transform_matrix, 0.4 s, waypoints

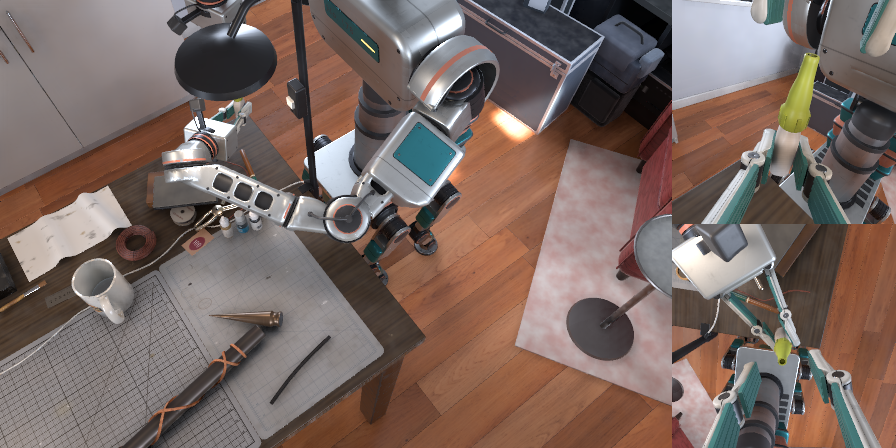R 440 -40 269, 0 0 -100, 35 -94 0, 55. L 440 -39 144, -75 -56 -36, -60 80 0, 20. Camera 744 804 1107, -27 -41 -87, -81 58 -2
right matrix: 0.936 0.352 0.000 0.440 0.352 -0.936 0.000 -0.040 0.000 0.000 -1.000 0.269; gripper: 0.055
left matrix: -0.287 -0.602 -0.745 0.440 -0.215 0.799 -0.562 -0.039 0.933 -0.001 -0.359 0.144; gripper: 0.020

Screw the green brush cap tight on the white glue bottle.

right matrix: 0.837 0.548 0.000 0.439 0.548 -0.837 -0.001 -0.038 0.000 0.001 -1.000 0.205; gripper: 0.046
left matrix: -0.285 -0.603 -0.745 0.440 -0.213 0.798 -0.565 -0.039 0.935 -0.002 -0.355 0.144; gripper: 0.000
